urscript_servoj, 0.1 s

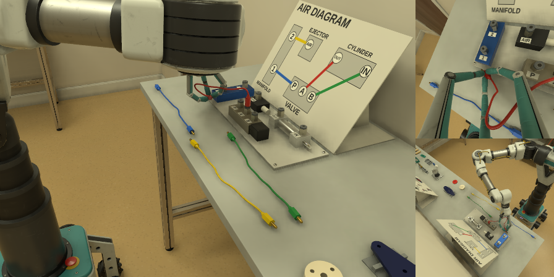R joints 96 45 -101 112 -108 49 -2, 562 -5 39, 37 41 -83, -15 -86 -49, 6, tips 0 -6 198, 11 3 199, -9 6 200. Torso joints 279. Base. Camera 162 -897 494, 35 78 -52, 91 -41 0
servoj([1.6782, 0.7827, -1.7633, 1.9481, -1.8859, 0.8561, -0.0371])
rq_move(246)
set_thumb([0.000, -0.006, 0.198])
set_index([0.011, 0.003, 0.199])
set_middle([-0.009, 0.006, 0.200])
set_torso([0.279])
set_base([0.000, 0.000, 0.0000])

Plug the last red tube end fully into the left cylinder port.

servoj([1.6961, 0.7812, -1.7683, 1.9495, -1.8674, 0.8591, -0.0391])
rq_move(255)
set_thumb([0.000, 0.003, 0.195])
set_index([-0.006, -0.002, 0.193])
set_middle([0.009, -0.005, 0.192])
set_torso([0.281])
set_base([0.000, 0.000, 0.0001])
